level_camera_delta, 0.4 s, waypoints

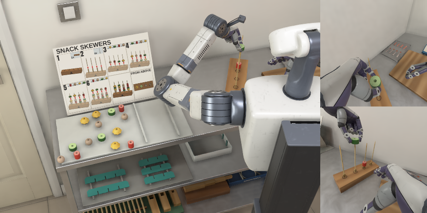R 497 1108 1365, -48 88 -2, -30 -14 94, 96, tips 15 -12 123, 21 106 124, 4 106 125, -13 107 122, -28 104 102. L 338 1027 1443, 49 86 -10, -21 1 -98, 15, tips 15 -26 124, 15 -68 125, 7 -44 65, -10 -42 58, -22 -41 52. Base. Camera 1261, -1 69 72, 100 1 0

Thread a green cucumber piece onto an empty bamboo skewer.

R500500500 L499512500500499501485t501493498i501506499m500500500r500500500l501500500 B500500500
